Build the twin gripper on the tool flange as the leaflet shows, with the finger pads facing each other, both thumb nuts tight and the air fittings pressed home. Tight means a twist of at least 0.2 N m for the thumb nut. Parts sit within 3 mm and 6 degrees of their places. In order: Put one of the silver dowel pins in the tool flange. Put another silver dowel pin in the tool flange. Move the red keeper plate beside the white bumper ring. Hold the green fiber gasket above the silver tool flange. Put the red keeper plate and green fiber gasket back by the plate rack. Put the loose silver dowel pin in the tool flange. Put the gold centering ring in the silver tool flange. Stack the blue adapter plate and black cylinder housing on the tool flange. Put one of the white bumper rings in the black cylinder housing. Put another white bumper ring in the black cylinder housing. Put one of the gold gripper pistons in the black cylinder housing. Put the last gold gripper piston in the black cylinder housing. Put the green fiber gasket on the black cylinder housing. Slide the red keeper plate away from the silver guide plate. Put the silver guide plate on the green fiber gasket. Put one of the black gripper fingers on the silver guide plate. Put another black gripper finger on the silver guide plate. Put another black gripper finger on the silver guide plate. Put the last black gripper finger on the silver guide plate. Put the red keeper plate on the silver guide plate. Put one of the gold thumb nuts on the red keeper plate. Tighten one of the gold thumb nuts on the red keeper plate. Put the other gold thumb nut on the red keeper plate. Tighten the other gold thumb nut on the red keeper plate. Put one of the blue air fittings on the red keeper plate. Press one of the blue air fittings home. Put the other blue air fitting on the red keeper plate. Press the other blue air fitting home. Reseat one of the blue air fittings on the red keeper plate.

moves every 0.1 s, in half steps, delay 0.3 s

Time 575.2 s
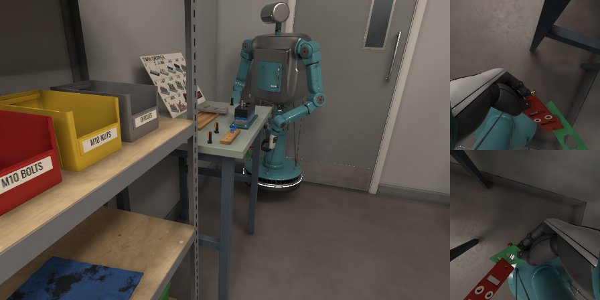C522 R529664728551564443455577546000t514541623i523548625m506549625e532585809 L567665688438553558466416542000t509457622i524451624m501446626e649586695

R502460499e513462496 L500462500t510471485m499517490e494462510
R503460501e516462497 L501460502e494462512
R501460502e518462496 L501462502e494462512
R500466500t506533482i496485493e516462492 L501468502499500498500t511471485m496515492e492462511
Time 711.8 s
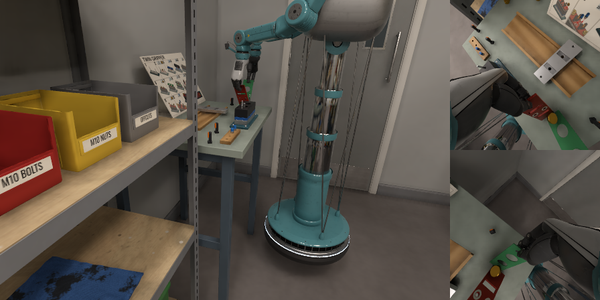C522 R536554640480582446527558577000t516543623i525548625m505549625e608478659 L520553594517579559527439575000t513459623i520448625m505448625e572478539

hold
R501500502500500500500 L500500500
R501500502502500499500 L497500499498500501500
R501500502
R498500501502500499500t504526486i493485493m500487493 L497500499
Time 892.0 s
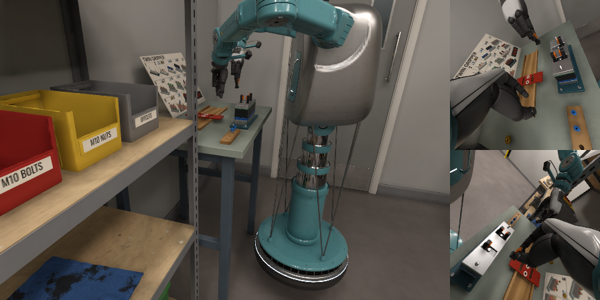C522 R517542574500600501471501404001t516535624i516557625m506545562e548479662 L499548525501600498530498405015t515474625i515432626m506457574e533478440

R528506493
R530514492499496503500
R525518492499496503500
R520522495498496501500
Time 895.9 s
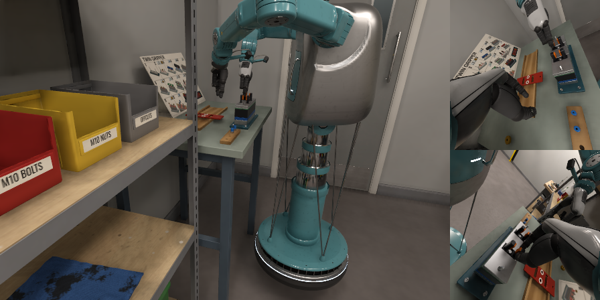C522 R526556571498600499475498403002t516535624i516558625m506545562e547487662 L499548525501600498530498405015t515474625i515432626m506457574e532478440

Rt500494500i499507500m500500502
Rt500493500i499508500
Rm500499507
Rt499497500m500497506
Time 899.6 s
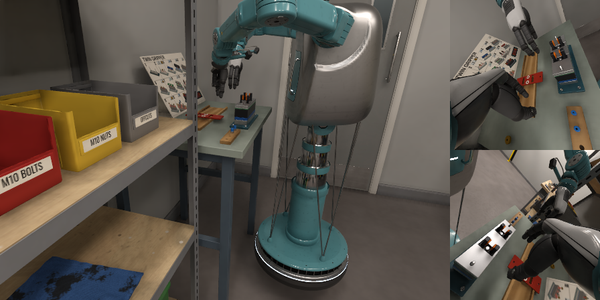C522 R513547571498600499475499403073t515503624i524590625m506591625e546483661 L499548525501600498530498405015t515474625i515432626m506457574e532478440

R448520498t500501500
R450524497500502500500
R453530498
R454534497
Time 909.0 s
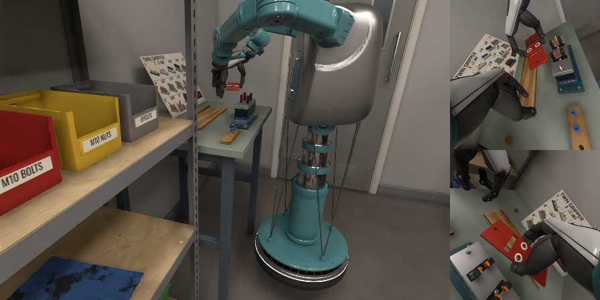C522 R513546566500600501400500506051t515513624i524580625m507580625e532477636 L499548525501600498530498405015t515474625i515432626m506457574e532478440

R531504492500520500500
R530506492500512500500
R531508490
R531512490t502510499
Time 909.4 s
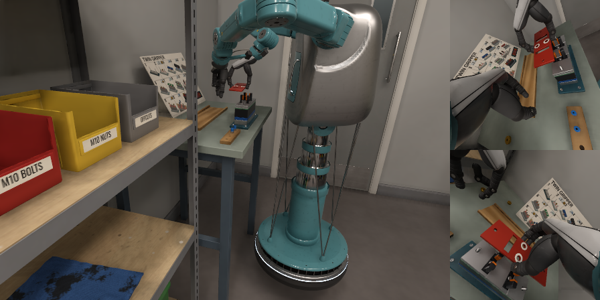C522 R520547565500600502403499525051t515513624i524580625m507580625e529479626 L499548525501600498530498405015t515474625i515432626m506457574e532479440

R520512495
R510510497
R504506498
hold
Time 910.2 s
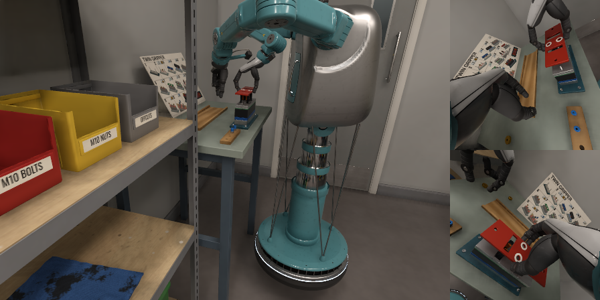C522 R527550562500600502404499529051t516513624i524580625m507580625e527482619 L499548525501600498530498405015t515474625i515432626m506457574e533479440

R499500503499496498500
R499502503
R500504504497496499500
R501504502
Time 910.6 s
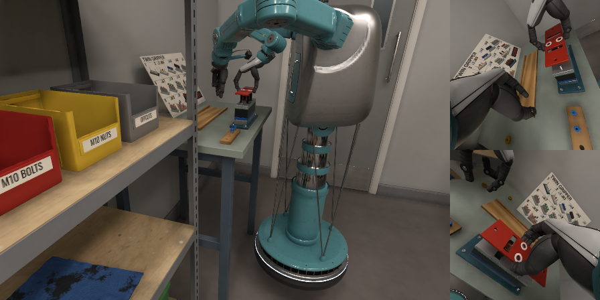C522 R527550563500600502404499529051t516513624i524580625m507580625e527482619 L499548525501600498530498405015t515474625i515432626m506457574e533479440

R501504502
R500506500
hold
R500502500
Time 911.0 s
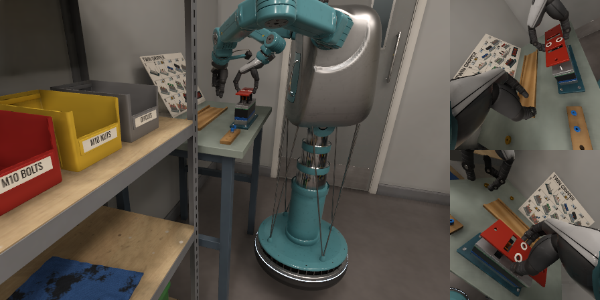C522 R527551563501600500404500526051t516513624i524580625m507580625e527483622 L499548525501600498530498405015t515474625i515432626m506457574e533479440

hold
hold
hold
R500496500
R500494500
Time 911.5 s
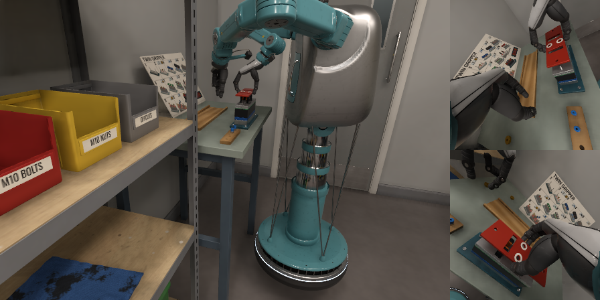C522 R527552563501600500404500526051t516513624i524580625m507580625e527483622 L499548525501600498530498405015t515474625i515432626m506457574e533479440

R500492500
R500492500
hold
hold
hold
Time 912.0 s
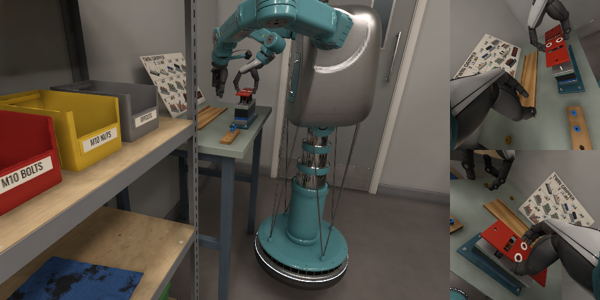C522 R527551563501600500404500526051t516513624i524580625m507580625e527483622 L499548525501600498530498405015t515474625i515432626m506457574e533479440

R500498500 L500498500
R500496500t500511499e499500503 Le501506497
Re496508502 L500498500e503512496
Re495512503 Le502518495
Re495514503 Le504522494
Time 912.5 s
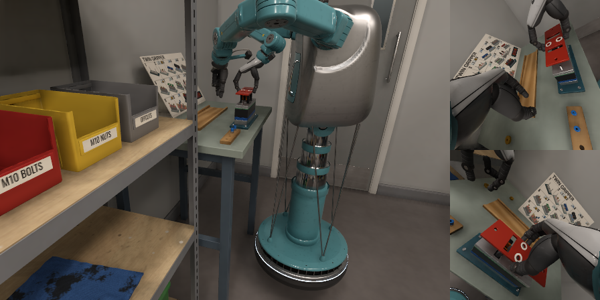C522 R527551563501600500404500526051t516513624i524580625m507580625e527483622 L499548525501600498530498405015t515474625i515432626m506457574e533479440

Re495514503 Le502522495
R502500499e493514503 L500500500e502522495
R500502500e494514501 L500502500e500520496
hold
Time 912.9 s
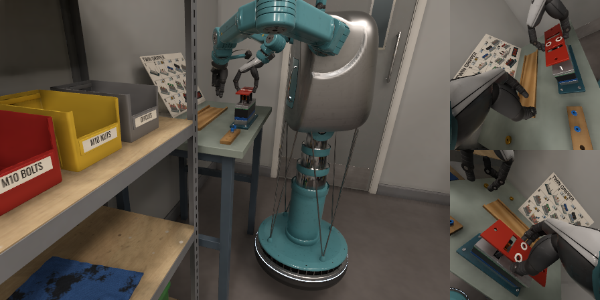C522 R527550563501600500404500526051t515513624i524580625m507580625e527485622 L499548525500600498530498405015t515474625i515432626m506457574e533483439

Re498502501 Le500504500
hold
hold
hold
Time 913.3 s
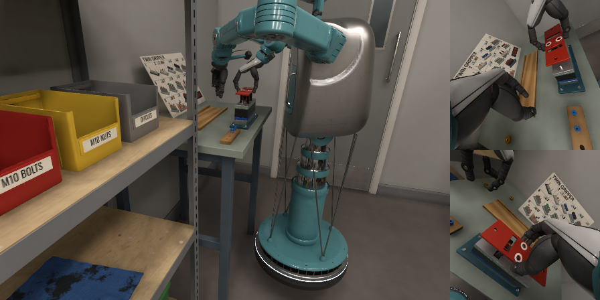C522 R527551563500600500404500526051t515513624i524580625m507580625e525488622 L499548525500600498530498405015t515474625i515432626m506457574e533487438

hold
R500500500
R496500500 L494500501 B498500500
R487500502 L487500502 B494500500
R484498503 L483500502 B491500500
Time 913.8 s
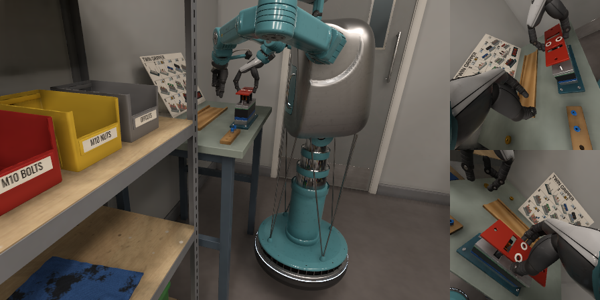C522 R527551563501600500404500526051t515513624i524580625m507580625e525488622 L499548525501600498530498405015t515474625i515432626m506457574e533487438

R479498503 L479500503 B489500500
R475500503 L475500503 B488500500
R475500503 L477500502 B488500500
R479498503 L481500502 B489500500
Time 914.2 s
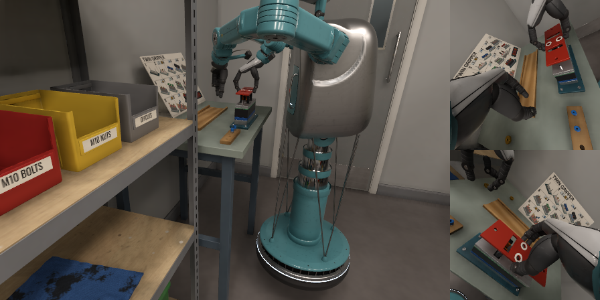C522 R528551563501600500404501526051t515513624i524580625m507580625e528488623 L499548525501600498530498405015t515474625i515432626m506457574e534487438

R486500502 L484500503 B491500500
R490500503 L489500501 B495500500
L496502500
hold
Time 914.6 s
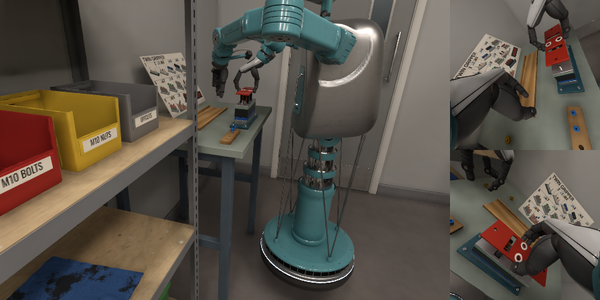C522 R528551563501600500404500526051t515513624i524580625m507580625e533488625 L499548525501600498530498405015t515474625i515432626m506457574e537487440

hold
hold
R500500500
R499504498
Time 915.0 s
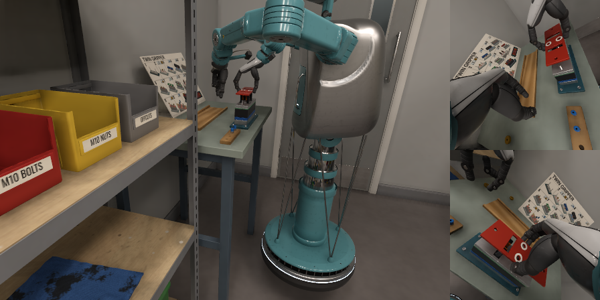C522 R528551563501600500404501526051t515513624i524580625m507580625e535488626 L499548525501600498530498405015t515474625i515432626m506457574e538488440

R499506498
R499506498
R500506500
R500506500
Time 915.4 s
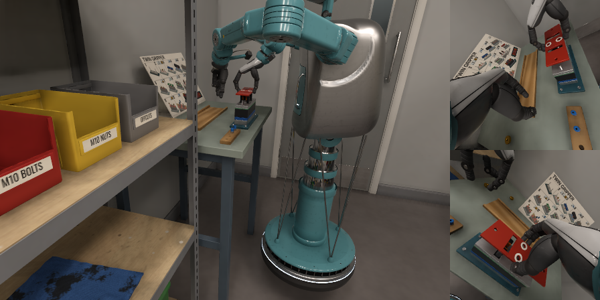C522 R527551563501600500404500526051t515513624i524580625m507580625e535488626 L499548525501600498530498405015t515474625i515432626m506457574e538487440

R500506500
R500504500
R500504500
R500504500
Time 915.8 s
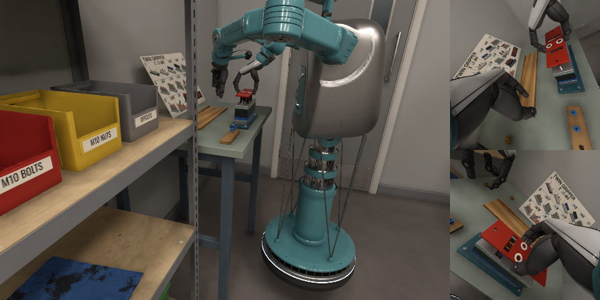C522 R527553563501600500404500526051t515513624i524580625m507580625e535489626 L499548525501600498530498405015t515474625i515432626m506457574e538487440

R500506500
R500506500
R502508499
R502508499
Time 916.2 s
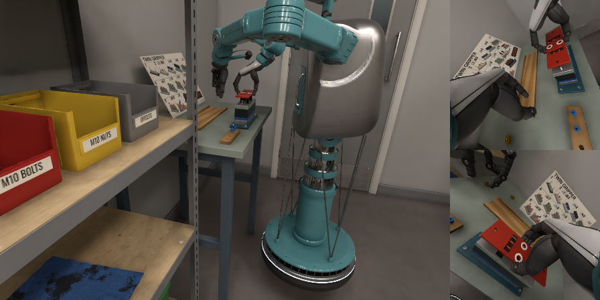C522 R527554563501600500404500527051t515513624i524580625m507580625e534490625 L499548525501600498530498405015t515474625i515432626m506457574e538487440

R500508500
R500506500
hold
hold
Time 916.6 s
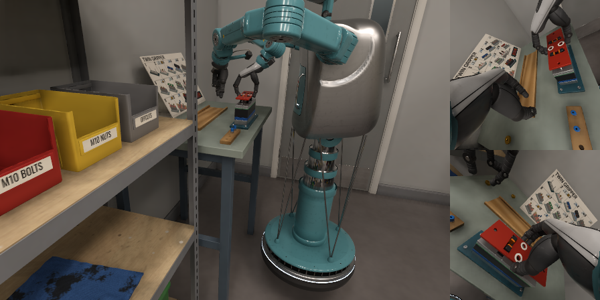C522 R528556563501600500404500526051t515513624i524580625m507580625e534491625 L499548525501600498530498405015t515474625i515432626m506457574e538487440

hold
R501498502496502502500
R501498502495502504500
hold
R501500502
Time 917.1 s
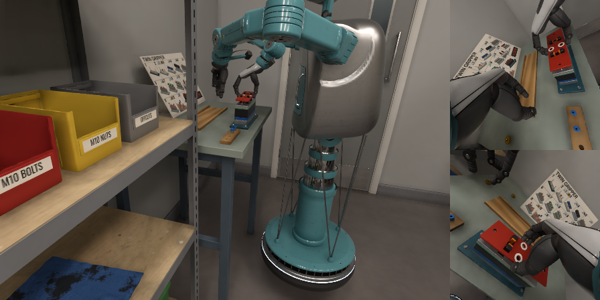C522 R528556563501600500404500526051t515513624i524580625m507580625e534492625 L499548525501600498530498405015t515474625i515432626m506457574e538487440

R500502500
hold
R500502500
R500504500
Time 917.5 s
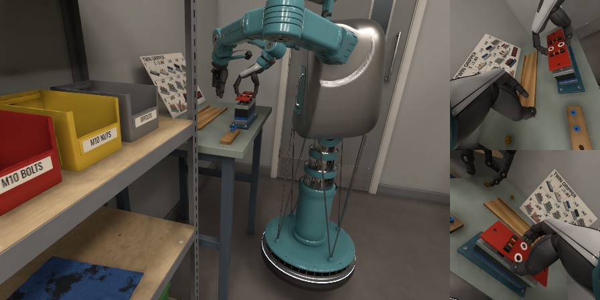C522 R528556563499600498404499527051t515513624i524580625m507580625e534492626 L499548525501600498530498405015t515474625i515432626m506457574e538487440

R500504500
R500502500
R500502500
R500502500
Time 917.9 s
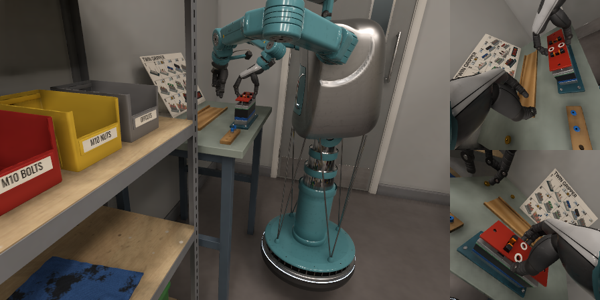C522 R528557563499600498404499527051t515513624i524580625m507580625e534493626 L499548525501600498530498405015t515474625i515432626m506457574e538487440

R500504500t502510499m499495499
R500504500
R500504500
R500504500
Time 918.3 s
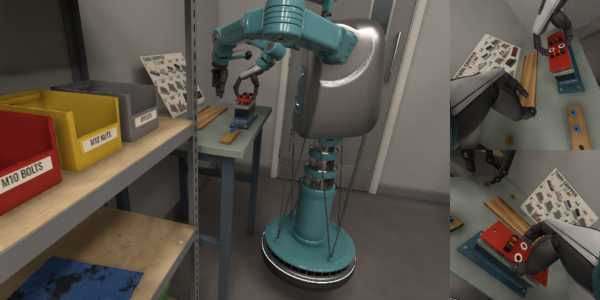C522 R528558563499600498404499527051t515513624i524580625m507580625e534493626 L499548525501600498530498405015t515474625i515432626m506457574e538487440

hold
hold
hold
R500500500
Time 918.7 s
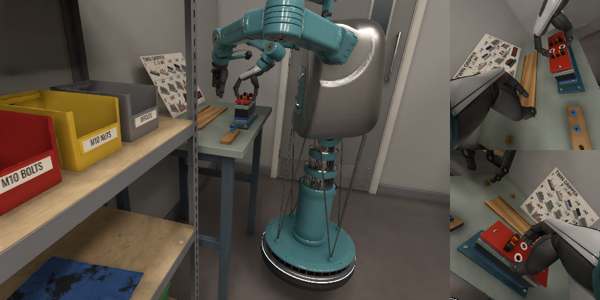C522 R528559563499600498404499527051t516513624i524580625m506580625e534494625 L499548525501600498530498405015t515474625i515432626m506457574e538487440

R500502500t500511499
R500504500
R500504500
R500504500
R500504500
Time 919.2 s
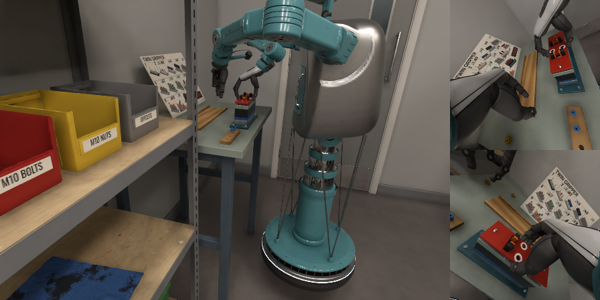C522 R528559563499600498404499527051t516513624i524580625m506580625e534494625 L499548525501600498530498405015t515474625i515432626m506457574e538487440

R500504500
R500504500
R500504500
R500504500
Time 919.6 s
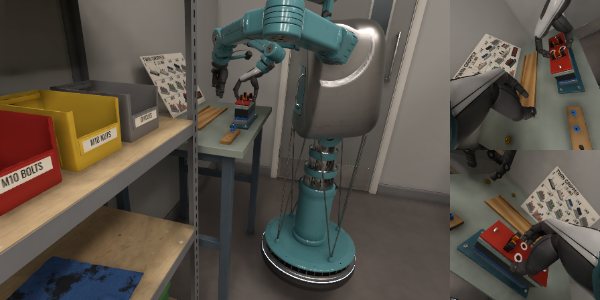C522 R528560563499600498404499527051t516513624i524580625m506580625e534495625 L499548525501600498530498405015t515474625i515432626m506457574e538487440

hold
R499502498
hold
hold
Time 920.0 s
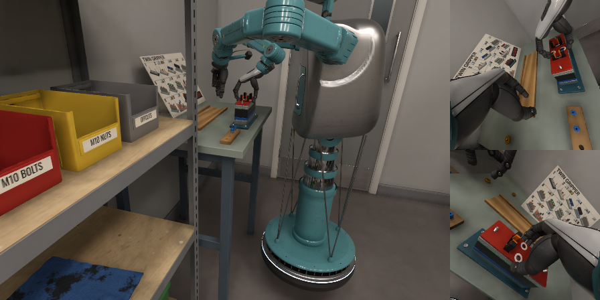C522 R527561564499600498404499527051t516513624i524580625m506580625e534495625 L499548525501600498530498405015t515474625i515432626m506457574e538487440

R500500500
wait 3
R500502500t500508500i500496500m500497500
Rt500503500i500499500m500499500
Rt500499500i500501500m500501500
R500502500t500499500i500501500m500501500
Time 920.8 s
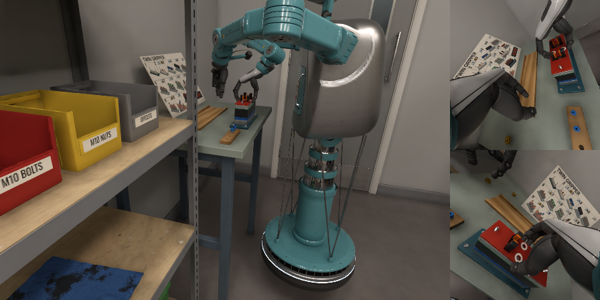C522 R527561563499600498404499527051t515513624i524580625m506580625e534496625 L499548525501600498530498405015t515474625i515432626m506457574e538487440

Rt500498500i500502500m500502500
Rt500498500i500503500m500503500
Rt500494500i500506500m500506500
Rt500492500i500508500m500508500
hold
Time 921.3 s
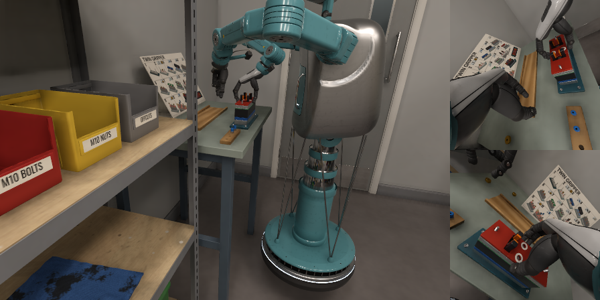C522 R527562563499600498404499527055t515511624i524581625m506581625e534496625 L499548525501600498530498405015t515474625i515432626m506457574e538487440

hold
hold
hold
R500498500
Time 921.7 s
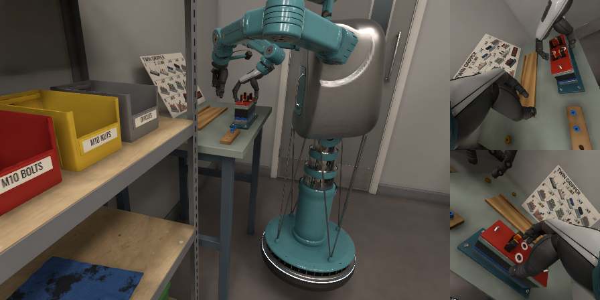C522 R527562563499600498404499527069t515504624i524589625m506589625e534496625 L499548525501600498530498405015t515474625i515432626m506457574e538487440

R500492500
R500482500
R500470500e504476505
R500460500
R502452499
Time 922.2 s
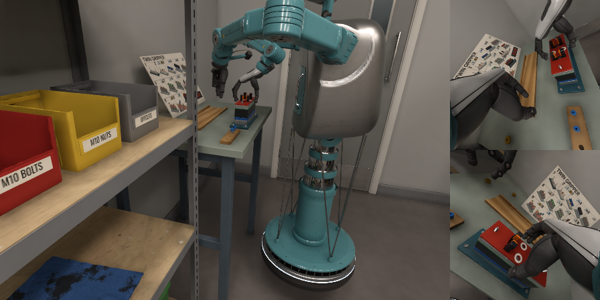C522 R527560563499600498404499527072t515503624i524590625m506590625e534495625 L499548525501600498530498405015t515474625i515432626m506457574e538487440

R500454500t500503500i500496500m501497500
R495464503t500508500i500494500m501495500
R492478506t500505500
R486484513500494500500t500504500i500494500m500495500
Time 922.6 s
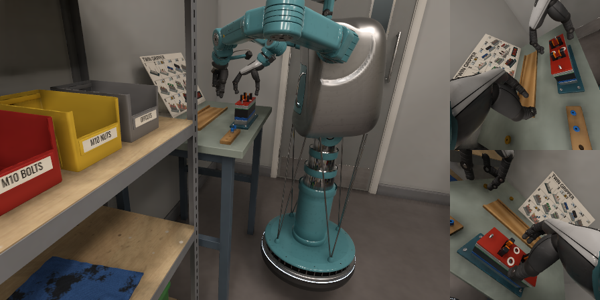C522 R528551563499600498404499527072t515503624i524590625m506590625e535490626 L499548525501600498530498405015t515474625i515432626m506457574e538487440

R478484519500486500500t500504500i500495500m500495500
R477486526500476500500m500495500
R479492530500470500500t499500500i500499500m500499500
R482496531501468502500t500506500i499496500m500497500
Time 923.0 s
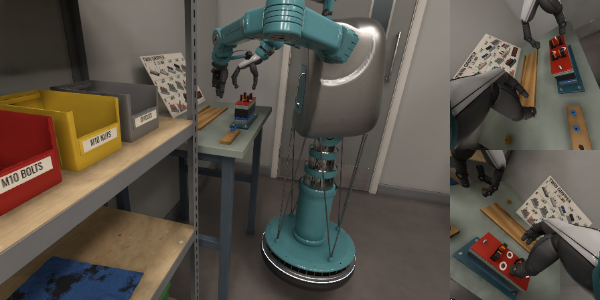C522 R525546565499600498403499524060t515509624i524583625m507584625e536487629 L499548525501600498530498405015t515474625i515432626m506457574e538487440

R482498533501468502500t500501500i500499500m500499500
R485498534500468500500t501504500i500498500m500497500
R488500535500468500500t500499500i500502500m499500500
R490502536500466500500m500501500
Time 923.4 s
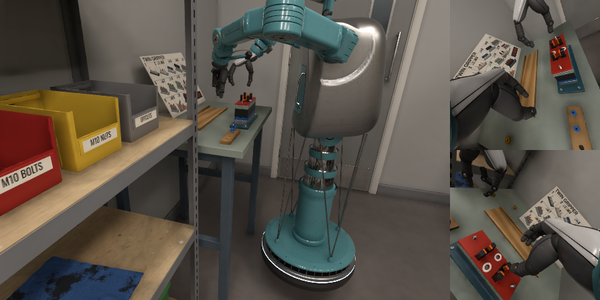C522 R520545573498600499400498499050t515514625i524579625m507580625e543487646 L499548525501600498530498405015t515474625i515432626m506457574e538487440

R492502535500466500500t500499500m500501500
R495500536502468499500e547504553
R497500539502468499500 Le500506500
R500502538500468500500
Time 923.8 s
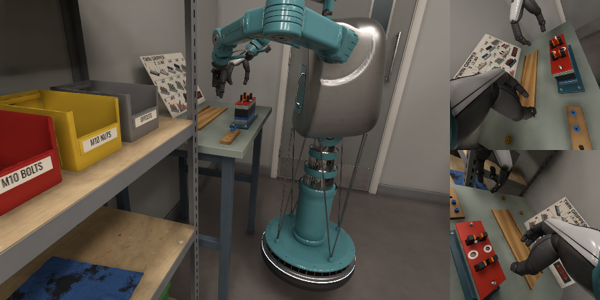C522 R518545579499600498403499477051t515513625i524580625m506580625e550489657 L499548525501600498530498405015t515474625i515432626m506457574e538487440

R500504538500468500500
R503500539500468500500
R507500537502466499500
R507502537502466499500
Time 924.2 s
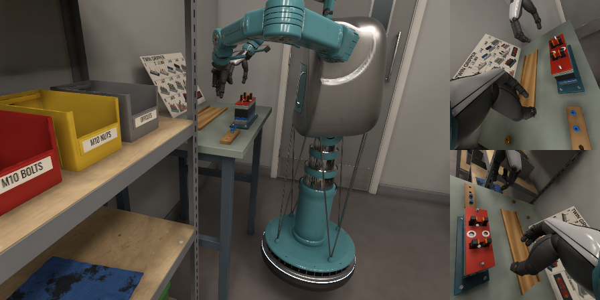C522 R518545587499600499411499454052t515513625i524580625m507580625e560491668 L499548525501600498530498405015t515474625i515432626m506457574e538488440

R508502536500468500500
R508502530500474500500
R507500519500482500500
R504500509500490500500
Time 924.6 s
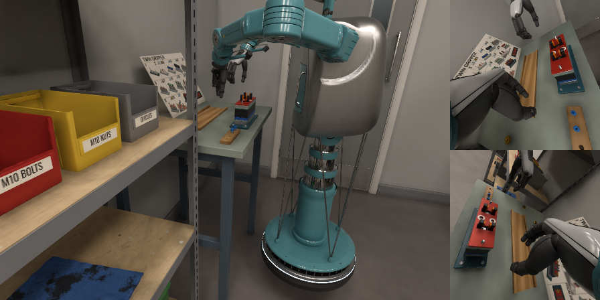C522 R519545595500600499425499434052t515513625i524580625m507580625e570492675 L499548525501600498530498405015t515474625i515432626m506457574e538488440

hold
hold
hold
Lt500501500i500498500
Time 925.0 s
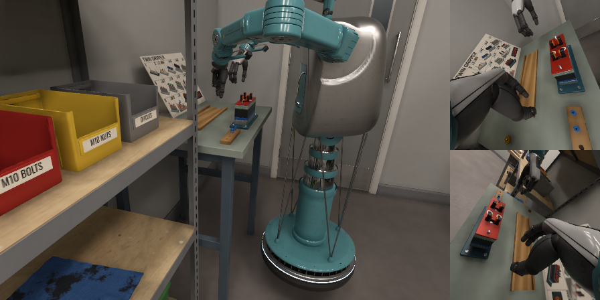C522 R520545599499600499434499425052t515513625i524580625m507580625e576494678 L499548525501600498530498405015t515474625i515432626m506457574e538488440

Lt500509502i500489502m499499510
Lt500522502i501477502m498486535
Lt500532499i505469499m497457548
Lt501529496i508474496m499443539
Lt501519496m502456518
Lm503475502
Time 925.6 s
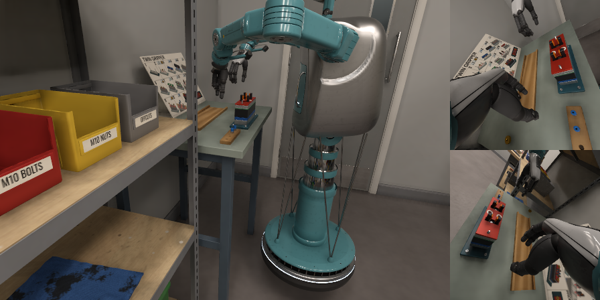C522 R520545599500600499434499425052t515513625i524580625m507580625e576494678 L499548525501600498530498405039t514488627i516415628m505453597e538488440

Lm502488499
hold
hold
hold
